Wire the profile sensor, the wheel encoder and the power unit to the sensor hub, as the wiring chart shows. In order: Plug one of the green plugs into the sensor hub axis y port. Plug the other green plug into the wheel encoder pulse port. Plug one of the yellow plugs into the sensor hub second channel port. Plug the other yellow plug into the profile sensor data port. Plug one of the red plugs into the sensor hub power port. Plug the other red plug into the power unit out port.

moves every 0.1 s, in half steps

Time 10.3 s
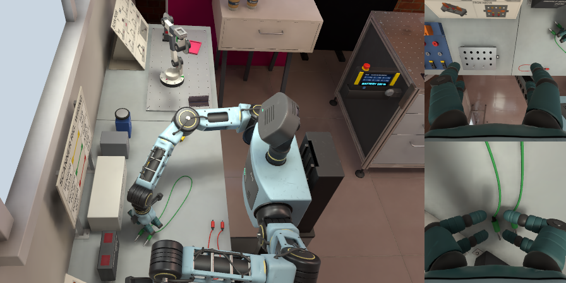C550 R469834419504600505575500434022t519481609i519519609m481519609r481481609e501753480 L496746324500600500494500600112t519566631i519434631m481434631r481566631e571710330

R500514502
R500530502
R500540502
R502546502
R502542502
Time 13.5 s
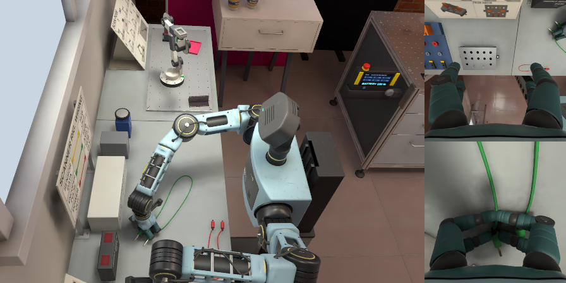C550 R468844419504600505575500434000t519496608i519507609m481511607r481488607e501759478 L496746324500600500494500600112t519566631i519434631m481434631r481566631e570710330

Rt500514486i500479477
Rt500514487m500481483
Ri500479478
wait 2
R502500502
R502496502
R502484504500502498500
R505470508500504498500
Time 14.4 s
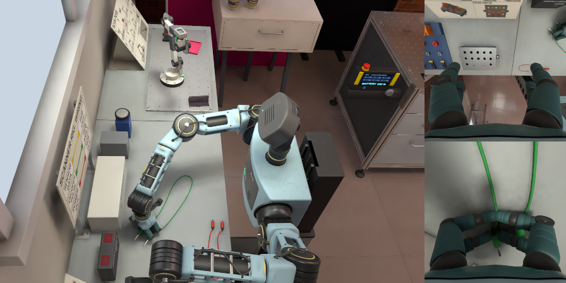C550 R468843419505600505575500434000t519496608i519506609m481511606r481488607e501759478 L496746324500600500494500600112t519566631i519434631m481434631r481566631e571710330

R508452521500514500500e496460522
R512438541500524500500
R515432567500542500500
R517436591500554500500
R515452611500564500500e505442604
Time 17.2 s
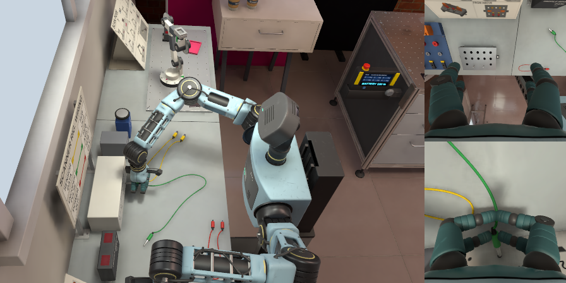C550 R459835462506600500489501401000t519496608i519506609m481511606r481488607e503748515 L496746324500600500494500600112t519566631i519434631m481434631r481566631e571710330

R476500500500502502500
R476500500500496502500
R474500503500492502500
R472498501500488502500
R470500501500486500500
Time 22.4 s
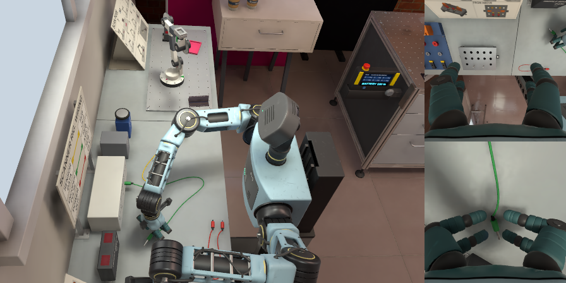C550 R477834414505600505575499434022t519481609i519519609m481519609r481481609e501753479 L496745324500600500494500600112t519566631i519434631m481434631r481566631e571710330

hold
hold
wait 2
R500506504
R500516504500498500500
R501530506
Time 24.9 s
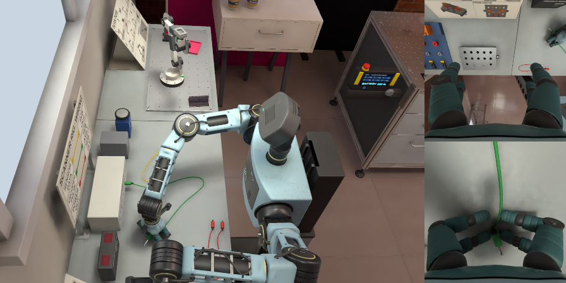C550 R477844415504600505576500435012t519486609i519514609m481515608r481486608e501758478 L497746324500600500494500600112t519566631i519434631m481434631r481566631e570710330

Rt500505500i500495500m500496501r500501501
Rt500505500i500495500m500502501r500498501
Rt500505500i500495500
Rt500505500i500495499
Rt500505500i500495500m500502502
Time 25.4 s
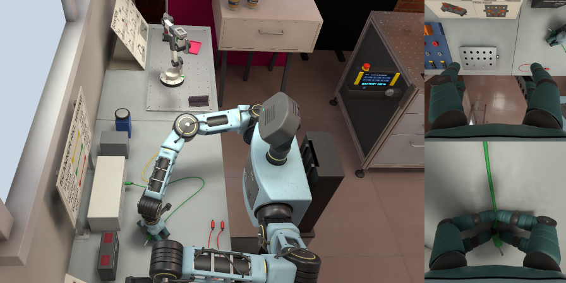C550 R477844415504600505576500435000t519494609i519508609m481514607r481486607e501759478 L497746324500600500494500600112t519566631i519434631m481434631r481566631e570710330

Rt500505500i500495500r500498502
Rt500505500i500495500
Rt500503497i500495496m500497499r500503499
Rt500509492i500486488m500487492r500513492
Rt500514485i500479478m500480483r500520483
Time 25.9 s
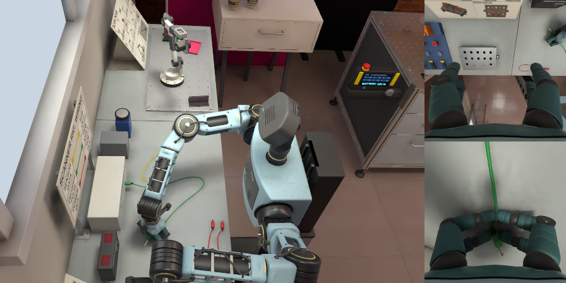C550 R477844415504600505576500435000t519495609i519508609m481512607r481487607e501759477 L497746324500600500494500600112t519566631i519434631m481434631r481566631e570710330

Rt500515484i500477476m500480482r500521482
Rt500515485
Rr500519483
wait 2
R502502502
R502498504
R500486504
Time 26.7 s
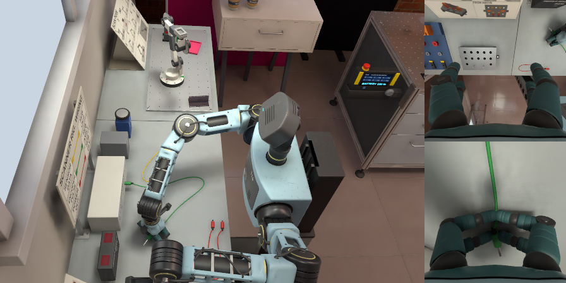C550 R477844415504600505576500435000t519496609i519507609m481511606r481488606e501759477 L497746324500600500494500600112t519566631i519434631m481434631r481566631e570710330

R501472510
R499458530498506498500m500482483
R498452559498512496500e492458559
R495450593495520494500
R492452619495524494500
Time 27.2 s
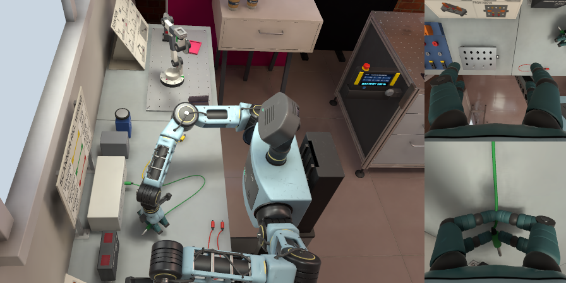C550 R476836424506600503572498431000t519496609i519507609m481511606r481488606e500753486 L497746324500600500494500600112t519566631i519434631m481434631r481566631e571710330

R492456638495528492500
R491460646495530492500e516468639
R493468647493530491500e526474634
R491476650493530491500
R491486650493530493500
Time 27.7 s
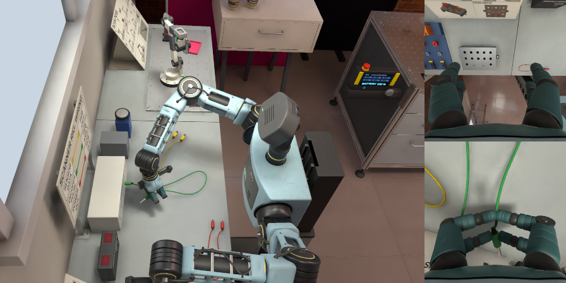C550 R474830452510599497556491418000t519496609i519507609m481511606r481488606e502746513 L496745324500600500494500600112t519566631i519434631m481434631r481566631e571710330

R491494652493530493500
R491498652493530493500e555506611
R489500654493530493500e561508602
R489500652493530493500
R489500652493530495500e570532591
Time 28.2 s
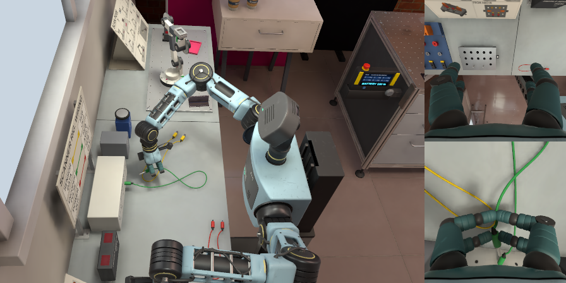C550 R471829481513598488538484409000t519496609i519507609m481511606r481488606e514747536 L496745325500600500494500600112t519566631i519434631m481434631r481566631e571710330

R489500652493530495500e571534581
R489500652494530497500e570534571
R489500652492530497500e564524558
R489502652492530497500e557520546
R489506652492530497500e548516535
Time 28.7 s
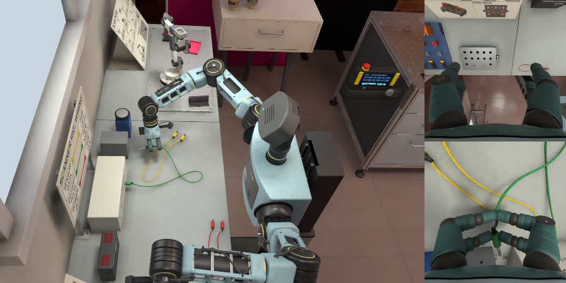C550 R468829510512597479518477404000t519496609i519507609m481511606r481488606e527753550 L497745325500600500494500600112t519566631i519434631m481434631r481566631e571710330

R487510650494530497500
R487514646494530499500
R482518637494528499500
R471520609494522499500
R462520576496516500500
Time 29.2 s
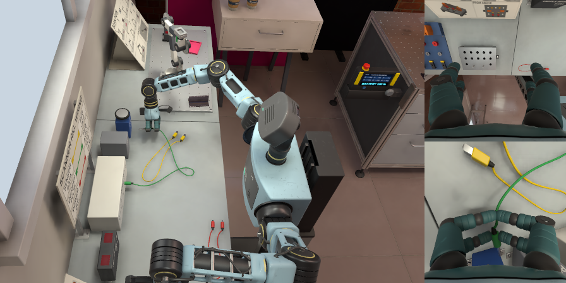C550 R464832537510595472500472404000t519496609i519507609m481511606r481488606e532757554 L497745325500600500494500600112t519566631i519434631m481434631r481566631e570710330

R458516540
R466512518
R478506504
hold
hold
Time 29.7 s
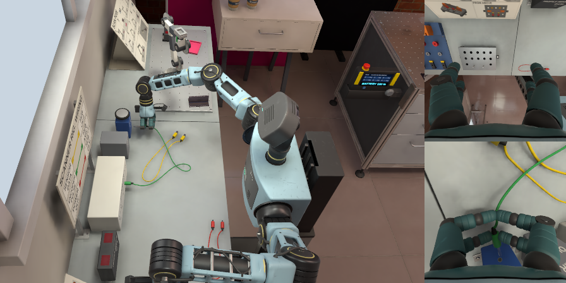C550 R458835540509595471498471404000t519496609i519507609m481511606r481488606e526759550 L496745325500600500494500600112t519566631i519434631m481434631r481566631e570710330

hold
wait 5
R502498498
hold
hold
R500498496500506498500
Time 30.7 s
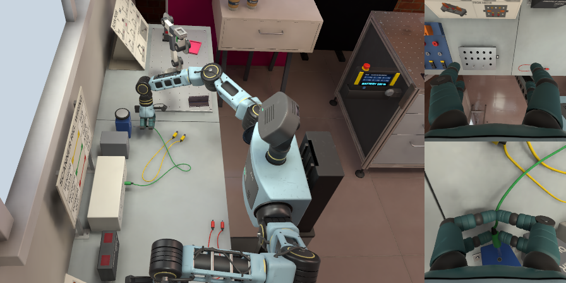C550 R458835540509595472498472404000t519496609i519507609m481511606r481488606e526759550 L496745325500600500494500600112t519566631i519434631m481434631r481566631e570710330

R493498495502510496500
R487498491502514496500
R479498490502516496500
R477498490500512496500
R475498494
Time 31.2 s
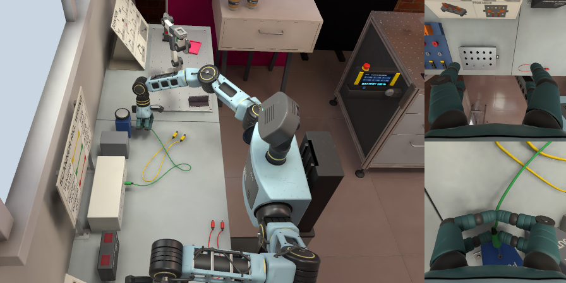C550 R454834538509595471488472405000t519496609i519507609m481511606r481488606e523759548 L496745325500600500494500600112t519566631i519434631m481434631r481566631e570710330

R476498496500500500500
R474498499502496504500
R476498498503492506500
R474500499501490508500
R474500499501488508500
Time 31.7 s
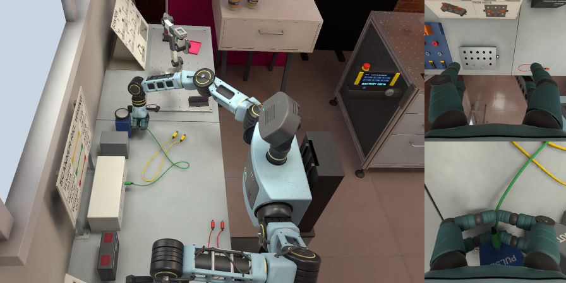C550 R450835539508596472492472404000t519496609i519507609m481511606r481488606e518761543 L497745325500600500494500600112t519566631i519434631m481434631r481566631e570710330

R472500497501490508500
R472500497501494508500
R476500496501498506500e482500484
R482500498
hold
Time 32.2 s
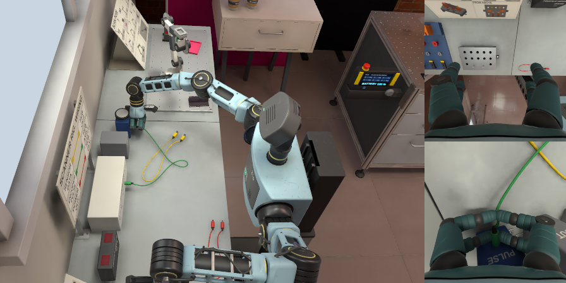C550 R447835538505596472496473404000t519496609i519507609m481511606r481488606e516761541 L497745325500600500494500600112t519566631i519434631m481434631r481566631e570710330

hold
hold
hold
R496498498
R500498498
R502498498
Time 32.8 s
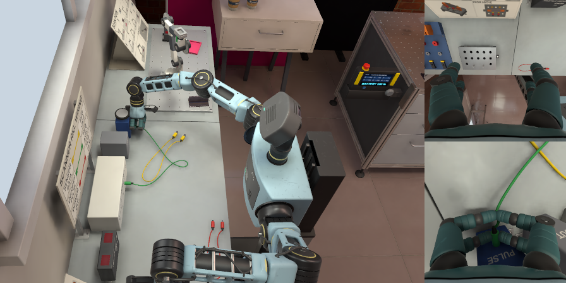C550 R447835538504596472496473404000t519496609i519507609m481511606r481488606e516761541 L497745325500600500494500600112t519566631i519434631m481434631r481566631e570710330

R504498498
R504498498
R504498498
hold
hold
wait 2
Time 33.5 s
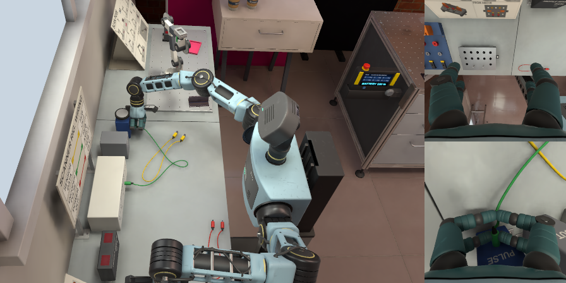C550 R447835538505596472496472404000t519496609i519507609m481511606r481488606e517760542 L496745325500600500494500600112t519566631i519434631m481434631r481566631e570710330

hold
Rt500513487i500480479m500484485r500517485
Rt500503494i500491490m500492494r500509494
Rt500490499i500506498m500503501r500497501
Rt500486500i500512500m500508503r500493503
Rt500486502i500514502m500509503r500492503
Rt500493501i500509501r500493502
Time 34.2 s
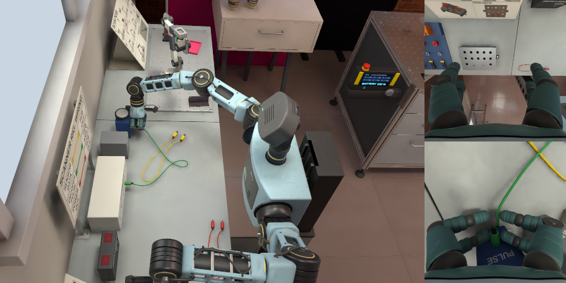C550 R447835538505596472496472404017t519483609i519516608m481517608r481483609e517760542 L496745325500600500494500600112t519566631i519434631m481434631r481566631e571710330

Ri500503501m500503501r500497501
Rr500501500
Rm500499500r500501500
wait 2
R506488503t500491503i500509503m500509503r500491503
R513476507t500482511i500519511m500519511r500481511
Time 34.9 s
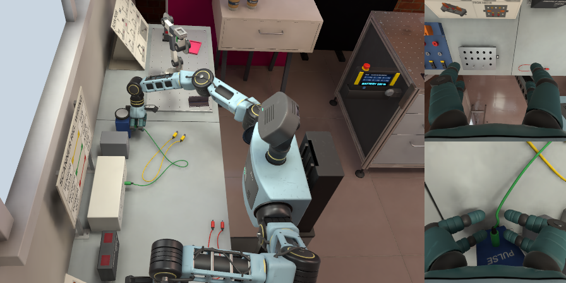C550 R447834538505596472496473404031t519476611i519523611m481523611r481477611e518760542 L496745325500600500494500600112t519566631i519434631m481434631r481566631e571710330

R525458510502512500500
R539446508504528502500
R556444498508556501500
R569448489512580499500
R576460480514602497500t500499500
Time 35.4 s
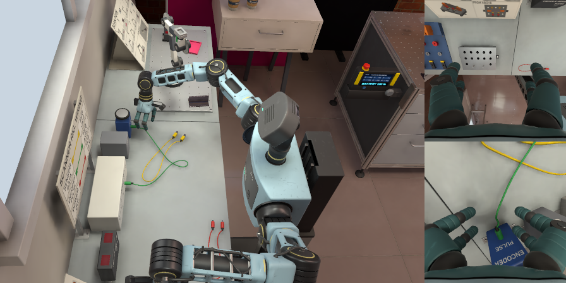C550 R456825539496597478467478408058t519463620i519537620m481538620r481462620e530755553 L497745325500600500494500600112t519566631i519434631m481434631r481566631e571710330

R578470474514614497500
R578482472513620493500
R578490474513622491500
R576496478511622489500
R575500482511624485500
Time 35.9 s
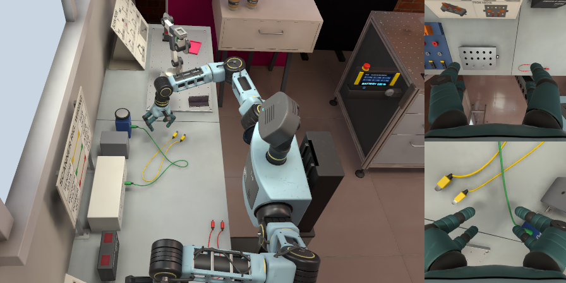C550 R471822535490599494409488460059t519462620i519538620m481538620r481462620e548757561 L496745325500600500494500600112t519566631i519434631m481434631r481566631e570710330

R573502487508624483500
R569506489506620481500
R562514494502606484500
R552524497501586486500
R534530501501558490500
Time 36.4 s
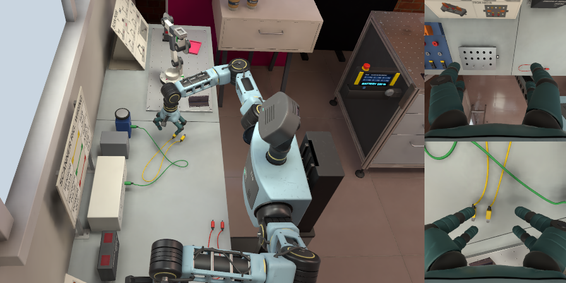C550 R483824533499600502405498532059t519462620i519538620m481538620r481462620e553760562 L496745325500600500494500600112t519566631i519434631m481434631r481566631e570710330

R520530500499532494500
R510522499500514498500
hold
hold
hold
hold
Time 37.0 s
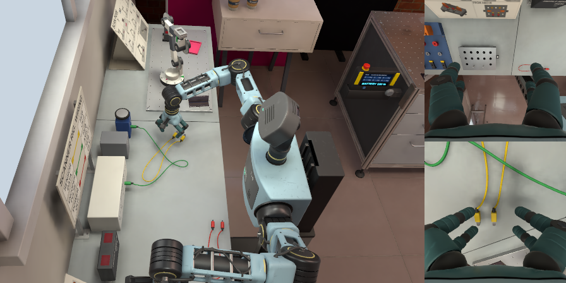C550 R485828533501600502409500541059t519462620i519538620m481538620r481462620e554760562 L496745325500600500494500600112t519566631i519434631m481434631r481566631e570710330

Rt500507508i500494504m500494504r500506504
hold
Rt500503507i500494504m500494504r500506504
Rt500495505i500494504m500493504r500507504
Ri500497504m500493504r500507504
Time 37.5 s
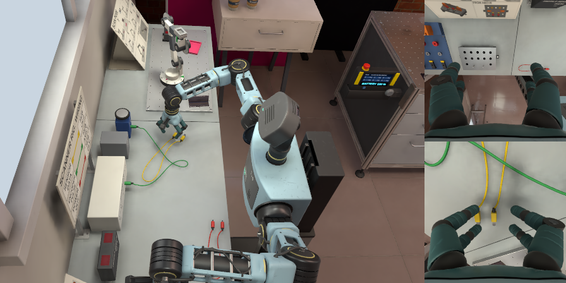C550 R485828533501600502409500541049t519467628i519532624m481532624r481468624e554760562 L496745325500600500494500600112t519566631i519434631m481434631r481566631e570710330

Ri500500503m500493503r500507503
Ri500504503m500493503r500507503
Ri500505503m500493503r500507503
Ri500506502m500493502r500507502
Ri500505502m500495502r500505502
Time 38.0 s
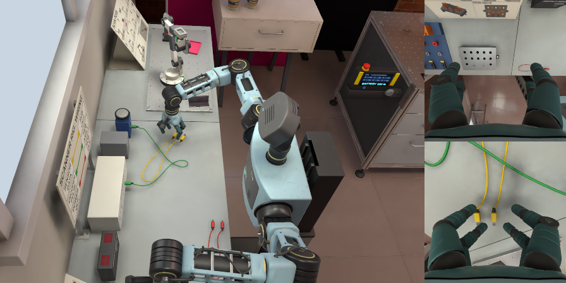C550 R485828533501600502409500541057t519461631i519535630m481521630r481479630e554760562 L496745325500600500494500600112t519566631i519434631m481434631r481566631e570710330

hold
hold
R502510500
R502524498
R502542496
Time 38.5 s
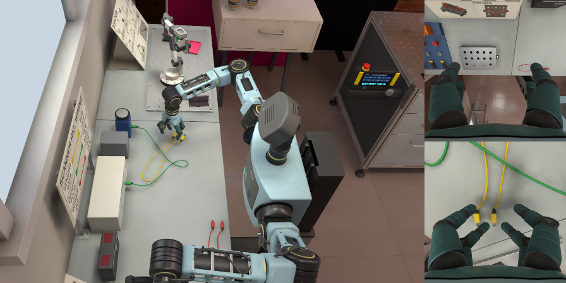C550 R485829533501600502409500541061t519461631i519538631m481518631r481481631e553760562 L497745325500600500494500600112t519566631i519434631m481434631r481566631e570710330

R502554496
R502550498
R502538498
hold
hold
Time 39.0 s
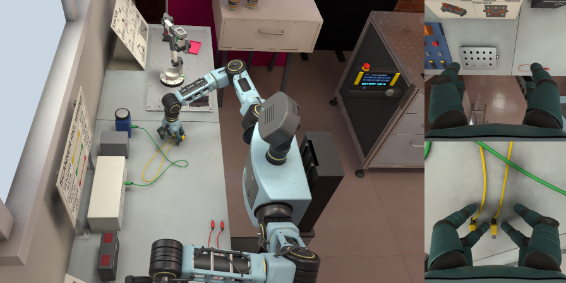C550 R484838533501600502409500541061t519461631i519538631m481518631r481481631e551760562 L496745325500600500494500600112t519566631i519434631m481434631r481566631e570710330

R502502500
hold
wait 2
Rm500493500r500503500
Rm500482493
Rm500482493
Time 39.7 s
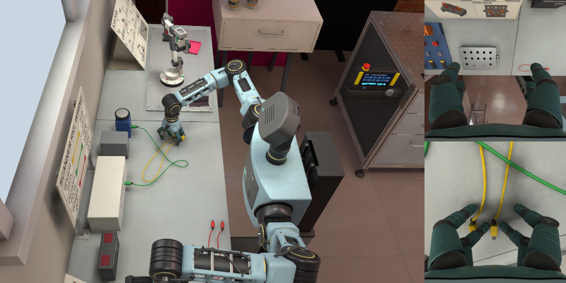C550 R484838533501600502409500541061t519461631i519538631m481515631r481483631e551761562 L496745325500600500494500600112t519566631i519434631m481434631r481566631e570710330

Rm500483491
Rm500483490r500505499
Rm500484490r500509498
Rm500484489r500515496
Rm500484489r500517495
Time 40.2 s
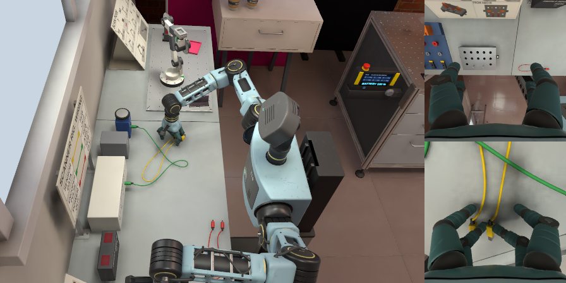C550 R484838533501600502409500541061t519461631i519538631m481501625r481478633e551760562 L496745325500600500494500600112t519566631i519434631m481434631r481566631e570710330

hold
Rm500485489
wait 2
R502490500
R502480496
R500464478503490506500
R498454456505476512500
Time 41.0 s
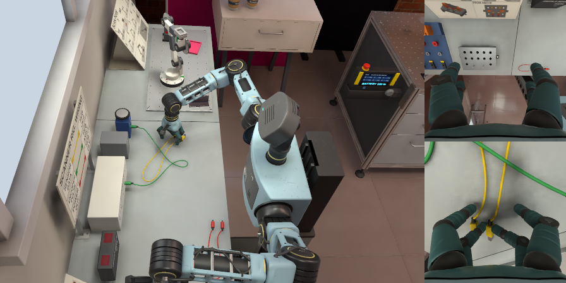C550 R484836532500600502408499540061t519461631i519538631m481500623r481478633e551760562 L496745325500600500494500600112t519566631i519434631m481434631r481566631e570710330

R494448420506454523500
R491448390507436533500
R489454368506424542500
R488462361502418544500
R488474359496414545500
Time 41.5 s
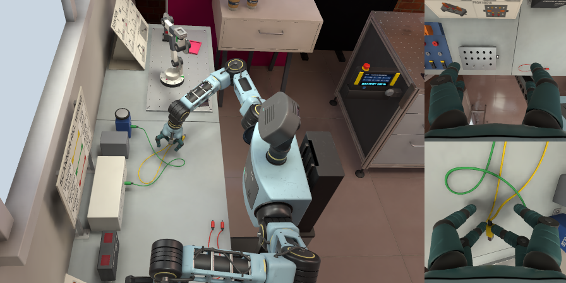C550 R482827512478597502403478500060t519461631i519538631m481500623r481478633e550759561 L497745325500600500494500600112t519566631i519434631m481434631r481566631e570710330

R488484359491414545500
R486492359484412544500e475496490
R484498361478412542500e471494487
R482500363474412539500
R478502366470412537500
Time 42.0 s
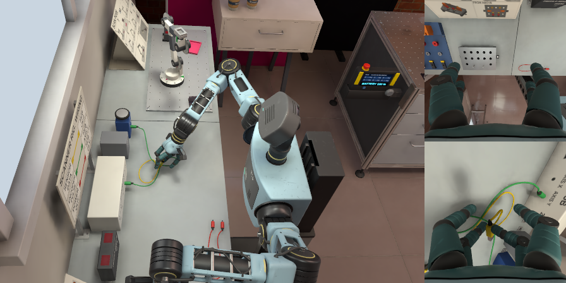C550 R478825486458588477424452455060t519461631i519538631m481500623r481478633e543758559 L497745325500600500494500600112t519566631i519434631m481434631r481566631e570710330

R477502368465412534500
R475504370461412528500
R471504376458416524500e421514458
R464506383458422520500e425556451
R456506386457426516500e426586443
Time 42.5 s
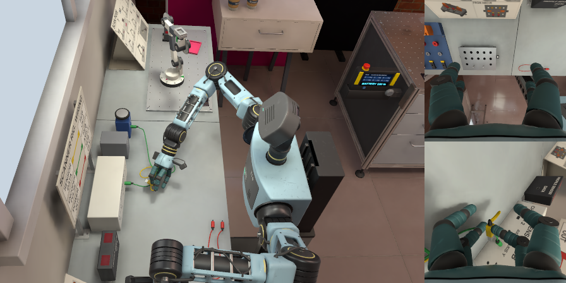C550 R474826457473568432474427437060t519461631i519538631m481499623r481478633e529760552 L496745325500600500494500600112t519566631i519434631m481434631r481566631e570710330

R454508384455426513500
R449508397457436508500
R443510417464452506500
R448510447474472503500
R457508472486486501500
